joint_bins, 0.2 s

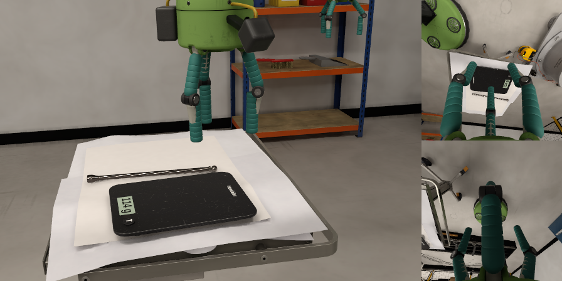R joints 106 54 -97 84 -82 97 -150, 517 -329 994, 0 0 -100, 0 -100 0, 102. L joints 18 99 -10 108 101 -96 14, 357 459 987, -1 0 -100, 6 100 0, 65. Torso joints 679. Camera 61 883 1150, 55 -76 -33, -81 -58 -2

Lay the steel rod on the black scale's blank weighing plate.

128 127 128 127 128 128 127 255 145 113 123 127 118 113 130 162 128
